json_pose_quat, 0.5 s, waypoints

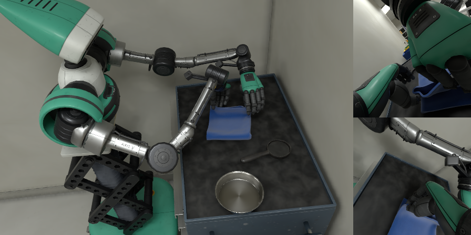R 482 14 68, -11 -11 -99, 27 95 -14, 0, tips 15 37 126, 22 49 125, 4 51 126, -13 47 121, -28 49 109. L 608 -33 65, 0 -38 -93, -2 93 -38, 44, tips 15 -16 124, 21 -75 125, 4 -76 125, -12 -77 122, -28 -80 109. Camera 398 -898 889, -6 72 -69, 99 -4 -13
{"right": {"position": [0.482, 0.014, 0.068], "rotation": [0.049, -0.141, -0.987, 0.063], "gripper": 0.000, "thumb": [0.015, 0.037, 0.126], "index": [0.022, 0.049, 0.125], "middle": [0.004, 0.051, 0.126], "ring": [-0.013, 0.047, 0.121], "little": [-0.028, 0.049, 0.109]}, "left": {"position": [0.608, -0.033, 0.065], "rotation": [0.002, 0.010, -0.981, 0.193], "gripper": 0.044, "thumb": [0.015, -0.016, 0.124], "index": [0.021, -0.075, 0.125], "middle": [0.004, -0.076, 0.125], "ring": [-0.012, -0.077, 0.122], "little": [-0.028, -0.080, 0.109]}}

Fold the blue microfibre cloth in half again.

{"right": {"position": [0.481, 0.009, 0.073], "rotation": [0.050, -0.140, -0.987, 0.063], "thumb": [0.017, 0.057, 0.119], "index": [0.020, 0.039, 0.122], "middle": [0.005, 0.046, 0.124]}, "left": {"position": [0.608, -0.027, 0.061], "rotation": [0.001, 0.010, -0.986, 0.164], "gripper": 0.028, "thumb": [0.015, -0.024, 0.124], "index": [0.021, -0.066, 0.125], "middle": [0.004, -0.066, 0.125], "ring": [-0.012, -0.066, 0.122], "little": [-0.028, -0.072, 0.109]}}
